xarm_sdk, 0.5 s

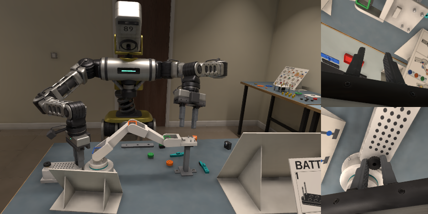R 504 -188 63, 0 0 -100, -82 -57 0, 23. L 557 214 232, 43 -13 -89, -13 97 -20, 37. Base. Camera 1268 3 513, -95 14 -28, 14 99 4
right.set_servo_cartesian([504.2, -188.2, 63.3, -179.8, 0.1, -55.1])
right.set_gripper_position(180)
left.set_servo_cartesian([556.7, 214.3, 231.6, -167.2, 23.6, -167.0])
left.set_gripper_position(288)
base.move(0.0, 0.0, 0.0)

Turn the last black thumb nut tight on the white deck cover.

right.set_servo_cartesian([504.1, -188.2, 63.3, -179.8, 0.1, -59.2])
right.set_gripper_position(0)
left.set_servo_cartesian([556.7, 214.3, 231.7, -167.2, 23.7, -167.0])
